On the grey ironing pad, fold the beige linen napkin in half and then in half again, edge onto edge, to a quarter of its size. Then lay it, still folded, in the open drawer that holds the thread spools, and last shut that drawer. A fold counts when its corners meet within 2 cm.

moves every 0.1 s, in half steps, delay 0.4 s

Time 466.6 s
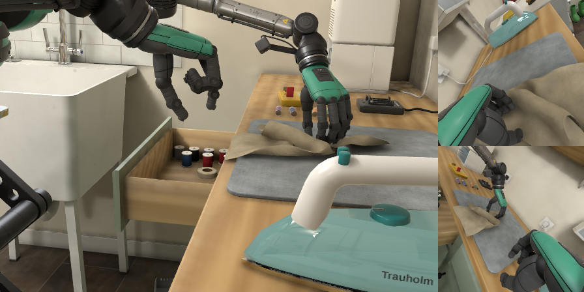C518 R492542425522597511586475545017t515524624i515569625m506543574r490540566l479539560e419503333 L552566484503600499466502594036t515479625i521428625m504427625r487427622l472425609e466503526

hold
L497504499
Lm500499501r499499500
L500506500
hold
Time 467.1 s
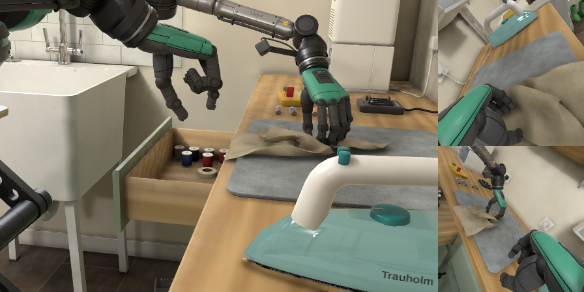C518 R492542425522597511586475545017t515524624i515569625m506543574r490540566l479539560e419503333 L552567484503600499466502594036t515479625i521428625m504428625r488427622l472425609e466504525

L498504501
hold
L498504501501500502500
hold
L500504500m500498501
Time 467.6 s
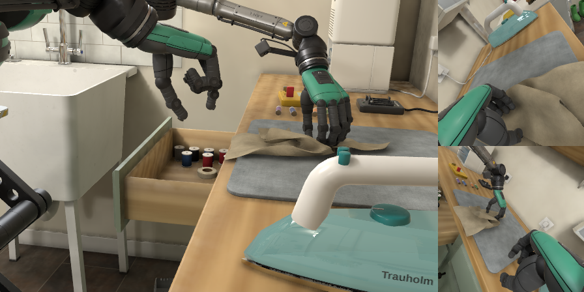C518 R492542425522597511586475545017t515524624i515569625m506543574r490540566l479539560e419503333 L552567484504600499466502594036t515479625i521428625m504428625r487427621l472425609e466504525

hold
hold
hold
Lt500498500i500502500m500500501r500502500l500501500
L499506503t500494500i500505500m500504501r500505500l500505500
L498506505m500504500
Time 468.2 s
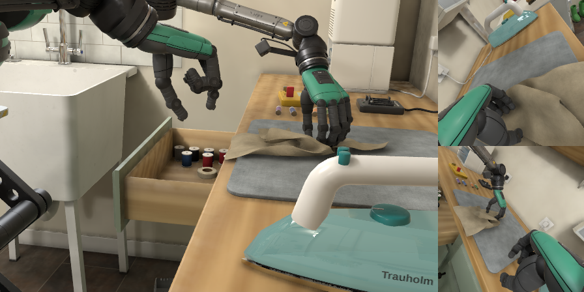C518 R492542425522597511586475545017t515524624i515569625m506543574r490540566l479539560e419503333 L552567484503600499466502594036t515479625i521428625m504428625r487427621l472425609e466504525

L496506508t500495500i500505500m500505500r500505500l500505500
L496506508t500495500i500505500m500505500r500505500l500505500
L496506508t500495500i500505500m500505500r500505500l500505500
L496506508t500495500i500505500m500505500r500505500l500506500
L498506507t500495500i500505500m500505500r500505500l500506500
L498506505t500496500i500506500m500505500r500505500l500506500
L498508505t500495500i500506500m500505500r500505500l500506500
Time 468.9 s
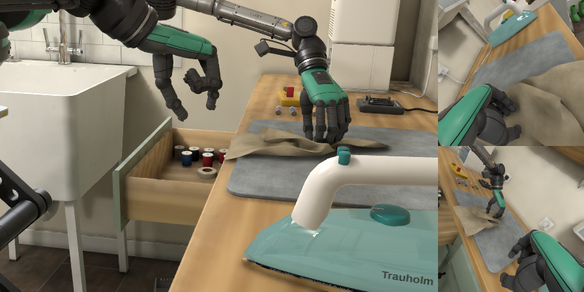C518 R492542425522597511586475545017t515524624i515569625m506543574r490540566l479539560e419503333 L551567485503600499466502594023t515472625i521435625m504434625r487434621l472432609e465504526

L498508507t500495500i500506500m500505500r500505500l500506500
L498508507t500494500i500507500m500505500r500506500l501506500
L496508508t500494500i500507499m500505500r501506500l501506500
L496508508t500493500i500509498m500505500r501506500l500506500
L498508507t500493499m500505500r500506500
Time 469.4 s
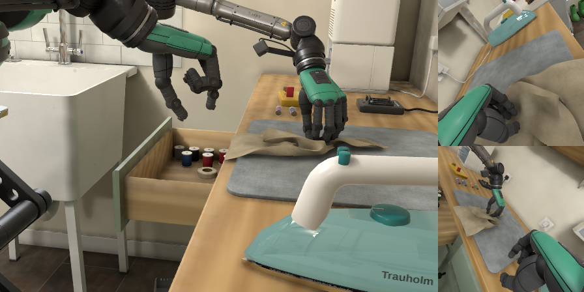C518 R492542425522597511586475545017t515524624i515569625m506543574r490540566l479539560e419503333 L551567486503600499466502594009t515466625i521442626m504441625r487440622l472440609e465504527

Lt500494499m500506500r500505500
L499508503t501486495i499508497m501504498
Lt503470486i498517492m501507495
Lt506458475i497525487m501510493
hold
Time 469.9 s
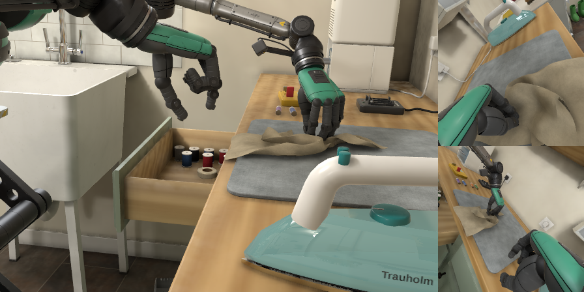C518 R492542425522597511586475545017t515524624i515569625m506543574r490540566l479539560e419503333 L550567488503600499466502594000t515458625i521449626m504449626r488450622l472450610e465504528

hold
Lt507465478
hold
hold
L496496500t506471483i497522489m503507496
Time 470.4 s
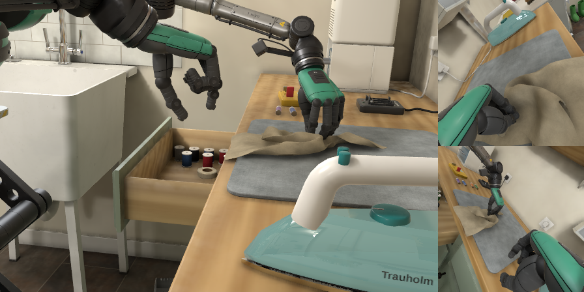C518 R492542425522597511586475545017t515524624i515569625m506543574r490540566l479539560e419503333 L550568488503600499466502594000t513451623i522449626m502453624r488453622l472451610e465504529

L493486498t506475487i497519491m502506497
L490476497t505478489i497518492m501506497
L490470497t504480490i497517493
L492472496t504482491i497516493m501505498
L494474496t504482492i497514494
L495486498t502506502i499501500m501498501r500498500l500499500
Lt501507501i500498501m501497501r500496500l500496500
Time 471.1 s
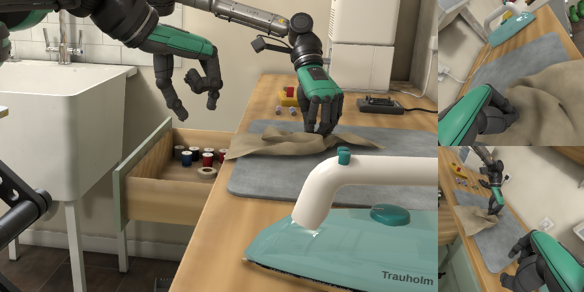C518 R492542425522597511586475545017t515524624i515569625m506543574r490540566l479539560e419503333 L549565488503600499466502594000t514450623i523449626m503452624r488453622l472451610e464502531

Lm500497501
L500498500i500499500
Lt500503500i500502500m499498501
hold
Lt499502500
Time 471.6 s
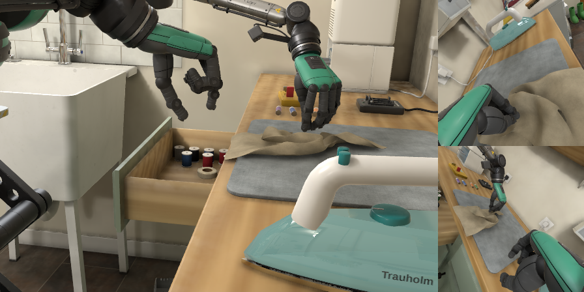C518 R492542425522597511586475545017t515524624i515569625m506543574r490540566l479539560e419503333 L548561487503600499466502594000t514452623i523449626m504451625r488451622l472450610e463499533

Lt499503500
Li501500500
Lt499502500m499497501
L500496504497500499500t499502500i502499500m498496501r500499500
L502480523487496494500t499511502i501492502m498489503r499492501l499493501
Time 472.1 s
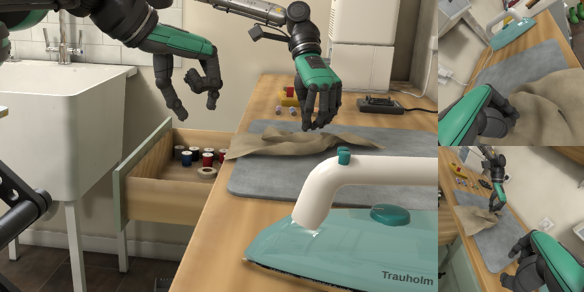C518 R492542425522597511586475545017t515524624i515569625m506543574r490540566l479539560e419503333 L548560487503600499466502594000t513453622i523450626m503452625r488449622l472447610e463499533

L507468540475492490500t499525502i502480503m498480503r499483501l499482501
L509474552470490488500t500530501i501470502m499478502r498476500l500480500
L508492550467492487500i500477500m500483500r500482499l501481499
L510504550467492487500t501510500i499490498m501489499r501491499
L512508549469490486500i498496498m502495498r502496499l501494499
L515510550469490486500
